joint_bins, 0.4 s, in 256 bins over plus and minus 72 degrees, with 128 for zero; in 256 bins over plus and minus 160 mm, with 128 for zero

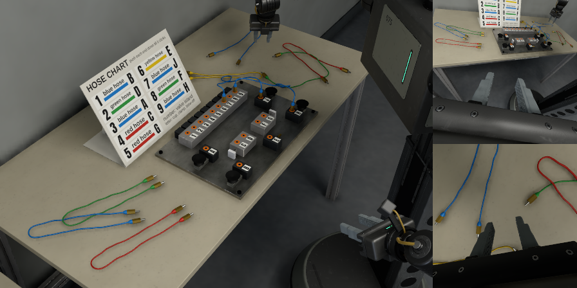R joints 85 89 -112 98 -69 -22 19, 295 -696 109, -5 -33 -94, -99 15 0, 40. L joints 128 101 -122 111 -58 44 -132, 385 436 329, 30 -81 -50, -94 -34 0, 40. Torso joints 870. Base. Camera 825 1118 1232, -14 -73 -67, -98 18 1

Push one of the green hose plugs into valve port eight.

124 127 132 165 120 111 129 92 128 128 128 128 128 128 128 94 128 128 128 128
